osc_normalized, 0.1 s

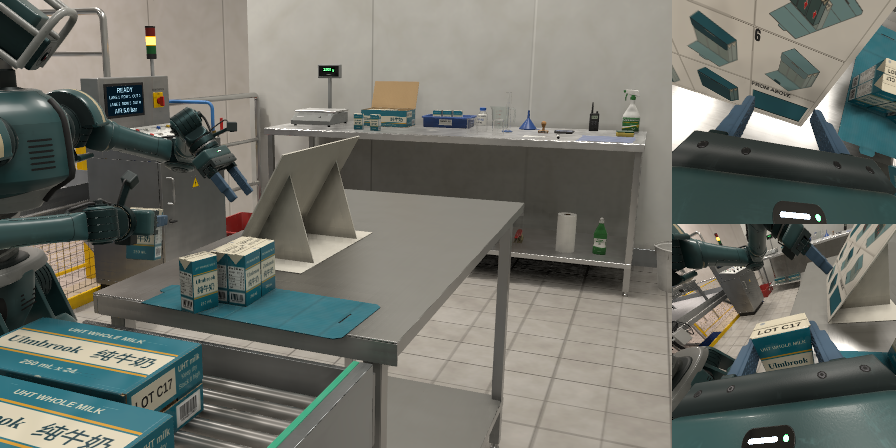R 360 -85 146, -1 98 -17, 100 0 -4, 63. L 488 169 158, 63 -11 -77, -17 -99 0, 78. Base. Camera 945 -1456 471, -13 96 -23, 99 14 0

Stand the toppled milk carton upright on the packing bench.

[-0.018, 0.016, -0.011, 0.052, -0.006, 0.023, -0.04, 0.000, 0.000, 0.000, 0.000, 0.000, 0.000, -0.42, 0.000, 0.000, 0.000]
